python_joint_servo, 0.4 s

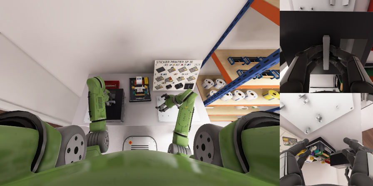R joints 16 -30 38 105 161 131 -25, 400 -171 138, 23 41 -88, -87 50 0, 92, tips 18 -54 146, 18 54 147, -18 54 147, -18 -54 147. L joints 10 -34 69 73 127 139 -62, 412 254 137, 0 0 -100, 100 0 0, 9, tips 19 12 146, 18 -13 146, -18 -13 145, -18 12 146. Torso joints 847. Base. Head 0 60. Camera 99 1 827, 50 0 -87, 0 -100 0
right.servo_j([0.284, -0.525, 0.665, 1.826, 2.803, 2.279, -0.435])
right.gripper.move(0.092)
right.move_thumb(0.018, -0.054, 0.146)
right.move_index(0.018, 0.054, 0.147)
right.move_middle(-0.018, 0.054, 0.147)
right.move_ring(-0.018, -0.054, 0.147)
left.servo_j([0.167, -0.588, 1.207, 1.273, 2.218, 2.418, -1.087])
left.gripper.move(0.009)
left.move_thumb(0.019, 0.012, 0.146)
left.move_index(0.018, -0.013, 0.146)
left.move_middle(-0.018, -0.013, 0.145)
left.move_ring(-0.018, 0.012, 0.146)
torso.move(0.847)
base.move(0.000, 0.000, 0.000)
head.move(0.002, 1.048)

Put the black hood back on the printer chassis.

right.gripper.move(0.093)
right.move_thumb(0.018, -0.055, 0.146)
left.servo_j([0.169, -0.606, 1.258, 1.263, 2.184, 2.464, -1.122])
left.gripper.move(0.000)
left.move_thumb(0.018, -0.019, 0.127)
left.move_index(0.018, 0.029, 0.117)
left.move_middle(-0.018, 0.029, 0.117)
left.move_ring(-0.018, -0.028, 0.117)
